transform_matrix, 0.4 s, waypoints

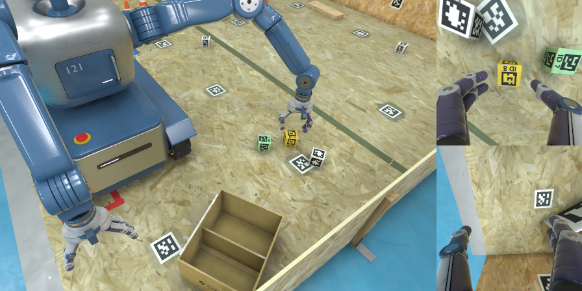R 558 -160 230, 0 0 -100, 0 100 0, 126, tips 0 -75 146, 12 74 147, -12 74 147. L 427 641 104, 0 0 -100, -62 -79 0, 72, tips 0 45 145, 12 -44 147, -12 -44 147. Camera 946 -107 881, -56 40 -72, 57 82 1
right matrix: -1.000 0.003 0.000 0.558 0.003 1.000 -0.001 -0.160 0.000 -0.001 -1.000 0.230; gripper: 0.126; thumb: 0.000 -0.075 0.146; index: 0.012 0.074 0.147; middle: -0.012 0.074 0.147
left matrix: 0.788 -0.616 0.000 0.427 -0.616 -0.788 -0.004 0.641 0.003 0.003 -1.000 0.104; gripper: 0.072; thumb: 0.000 0.045 0.145; index: 0.012 -0.044 0.147; middle: -0.012 -0.044 0.147

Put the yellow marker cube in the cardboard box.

right matrix: -1.000 0.003 0.000 0.558 0.003 1.000 -0.002 -0.160 0.000 -0.002 -1.000 0.230
left matrix: 0.783 -0.622 0.000 0.427 -0.622 -0.783 0.001 0.639 -0.001 -0.001 -1.000 0.044; gripper: 0.073; thumb: 0.000 0.045 0.146
